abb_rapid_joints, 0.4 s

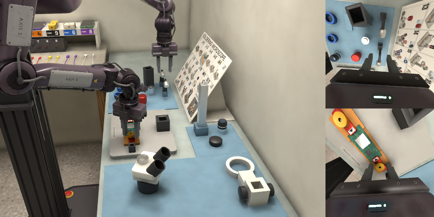R joints -20 7 -36 94 20 -73 137, 261 -61 48, -1 0 -100, 86 -52 -1, 39. L joints 42 53 -68 85 -68 -25 22, 433 307 138, 0 0 -100, 100 1 0, 40. Torso joints 887. Base. Camera 269 -968 655, 10 86 -49, 99 -12 -1
T_ROB_R: MoveAbsJ [-20.3,6.8,-35.6,94.4,20.5,-73.3,137.0], vmax, fine, tool0;
T_ROB_R: g_MoveTo 38.7;
T_ROB_L: MoveAbsJ [41.7,53.2,-68.1,84.9,-67.6,-25.1,21.9], vmax, fine, tool0;
T_ROB_L: g_MoveTo 40.5;
Set_torso [886.7];
Set_base [0.0,0.0,0.0];

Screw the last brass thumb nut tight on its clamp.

T_ROB_R: MoveAbsJ [-18.7,10.6,-36.4,95.1,8.2,-74.3,122.3], vmax, fine, tool0;
Set_base [-0.1,0.1,0.0];
